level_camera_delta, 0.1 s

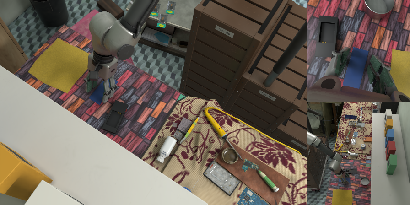R -178 899 465, -20 93 -31, -83 1 56, 61. Camera 911, 1 91 42, 100 -1 0

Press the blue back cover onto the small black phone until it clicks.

R501500500500500500478
